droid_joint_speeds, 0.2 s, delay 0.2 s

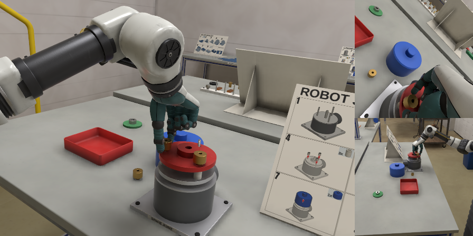R joints 34 60 76 70 -81 -26, 495 -584 152, -1 -1 -100, 97 24 -1, 18, tips 15 24 125, 15 70 125, 7 44 74, -10 41 64, -21 39 59. Torso joints 335. Base. Camera 79 -900 387, 77 54 -33, 60 -80 8

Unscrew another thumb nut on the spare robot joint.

[-0.12, -0.03, 0.18, -0.40, -0.02, 0.69, 0.81, 0.000, 0.000, 0.000, 0.000, 0.000, 0.000, 0.000, 0.000, 0.000, 0.000, 0.000, 0.000, 0.000, 0.000, 0.000, 0.000, 0.000, 0.000, 0.00]
